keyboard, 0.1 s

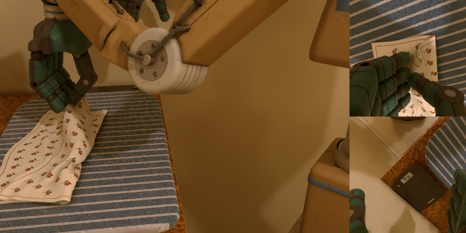R -94 249 1072, 0 100 0, -62 0 -78, 156, tips 0 -96 181, 43 93 184, 14 93 184, -14 93 184, -43 93 184. L -249 350 787, -6 100 4, 98 6 -19, 0, tips 0 13 180, 43 -5 184, 14 -6 184, -14 -6 184, -43 -5 184. Camera 515, -1 46 89, 100 1 0

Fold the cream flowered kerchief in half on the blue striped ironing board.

R> d1 L> a7 f4 w1 q2 l1
